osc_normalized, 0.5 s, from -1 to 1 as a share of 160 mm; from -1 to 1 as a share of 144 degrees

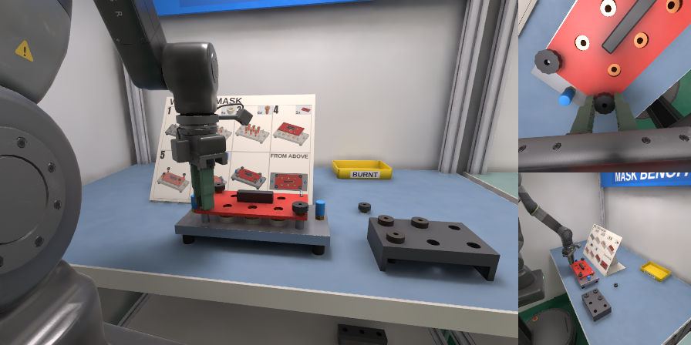R 397 16 85, 0 0 -100, -62 -78 0, 26. Base. Camera -9 -212 265, 92 28 -28, 28 -96 -2

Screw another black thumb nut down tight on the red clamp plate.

[-0.001, 0.001, -0.002, 0.000, 0.000, -0.444, 1.00, 0.000, 0.000, 0.000]
